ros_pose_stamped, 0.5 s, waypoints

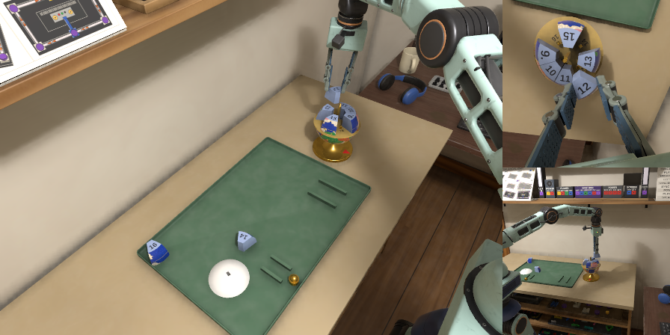R 580 -420 217, 4 2 -100, 90 44 4, 34. Base. Camera 198 425 791, 45 -53 -72, -78 -63 -3
pose: {position: {x: 0.5798, y: -0.4199, z: 0.2170}, orientation: {x: 0.529, y: 0.848, z: 0.018, w: 0.011}}
gripper: {position: 0.0339}
base: {forward: 0.0000, left: 0.0000, turn_left: 0.000}

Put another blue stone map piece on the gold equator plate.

pose: {position: {x: 0.5783, y: -0.4205, z: 0.2071}, orientation: {x: 0.537, y: 0.843, z: 0.027, w: 0.016}}
gripper: {position: 0.0256}
base: {forward: 0.0002, left: 0.0000, turn_left: 0.000}
